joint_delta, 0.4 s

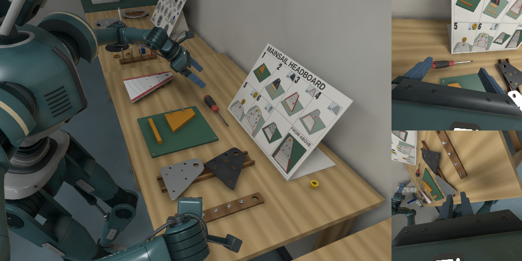R joints 47 59 -43 91 -69 82 21, 467 -248 965, -2 71 -71, 1 -71 -71, 19. L joints 22 71 -20 134 -138 78 55, 460 330 1012, 71 9 -70, 12 -99 0, 110. Torso joints 404. Base. Camera 501 -638 1541, -5 77 -63, 100 6 0

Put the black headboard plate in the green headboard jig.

R534428474443463504499500 L643338410453473688537500 B500500500
